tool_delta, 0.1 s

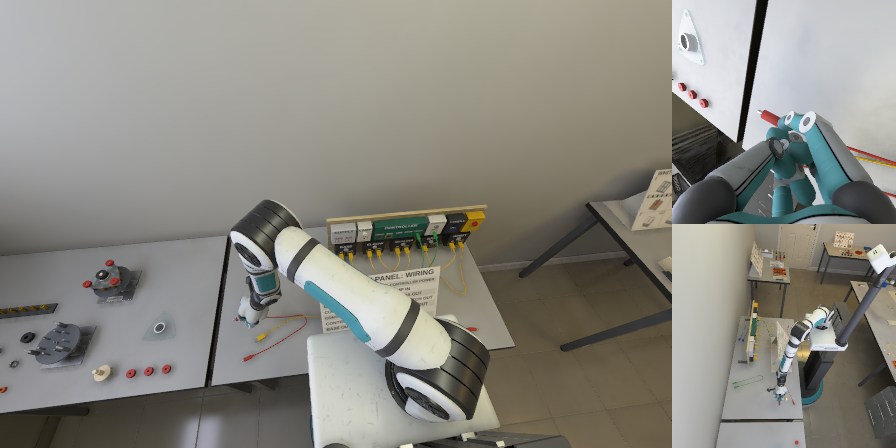R -331 998 309, -50 87 -6, 76 40 -51, 18, tips 0 32 85, 5 -5 143, -6 -10 125, -6 3 143, 18 6 101. Base. Camera 1874, 0 80 60, 100 0 0

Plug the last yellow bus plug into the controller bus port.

R526486513503504507509t500496515i483510485m491491482r514487485l502501489 B500500500
